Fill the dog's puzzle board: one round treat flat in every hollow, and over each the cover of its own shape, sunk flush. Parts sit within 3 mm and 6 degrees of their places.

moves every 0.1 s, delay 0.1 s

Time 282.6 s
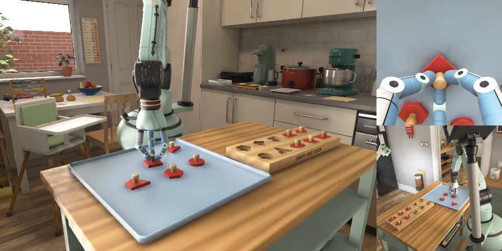C515 R473579448500600500574500567014t500486646i513508646m487508646e475450504

hold
R500494500m513492492
R500486500
R500478500
R502472501
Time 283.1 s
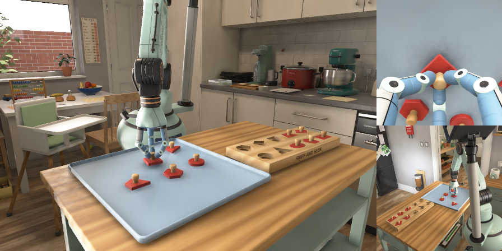C515 R473577448500600500574500567013t500486646i513508646m487508646e475449505

R512470505
R525471509
R539480513500499500500
R548489515500498500500
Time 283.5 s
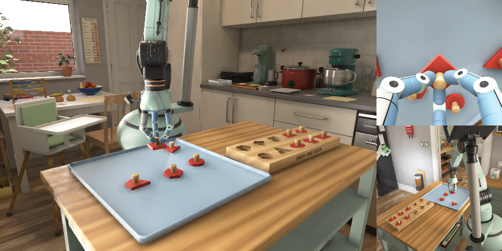C515 R478564450500600500574500567013t500486646i513508646m488508646e477443515

R551495516
R551498518501498499500
R551500520501498499500
R551500522500498499500
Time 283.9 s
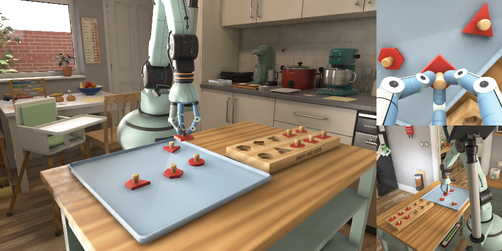C515 R500561457499600500572501569013t500486646i513508646m488508646e483442521

R551501522500498499500
R550503520501498499500
R551503519501498499500
R550502519
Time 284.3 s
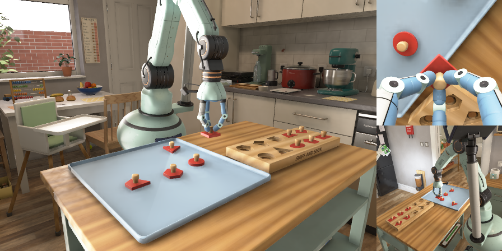C515 R522561466499600500570501571013t500486646i513508646m488508646e489442523

R550500517500498499500
R550500515
R550502516500498499500
R552504519501498499500
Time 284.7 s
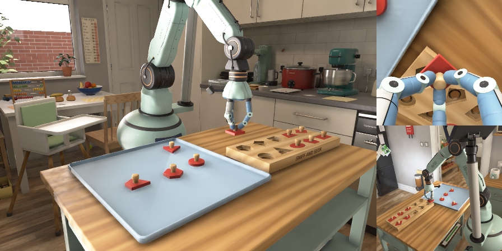C515 R544561473499600499568501573013t500486646i513508646m488508646e497445523

R551503520501498499500
R547501519500498499500
R545501517
R541503516500499499500
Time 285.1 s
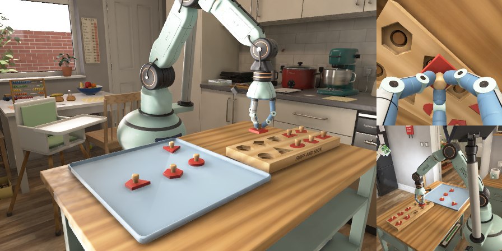C515 R566562482500600500566500575013t500486646i513508646m488508646e508450523

R534507514
R525511511501499500500
R514512506
R505512502
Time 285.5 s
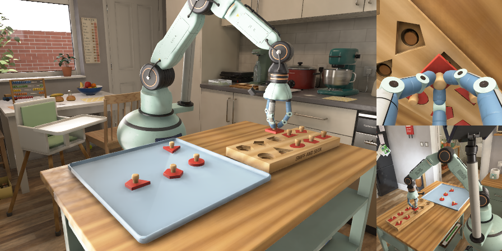C515 R581565488499600500565500576013t500486646i513508646m488508646e518456523

R500509501
R499506501500500499500
R500504501
R500503500
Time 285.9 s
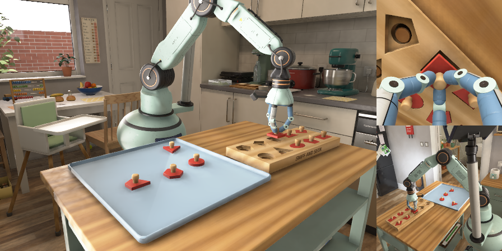C515 R582570489500600500565500576013t500486646i513507646m488508646e519457522

R500502500
R500502500
R501501501
hold
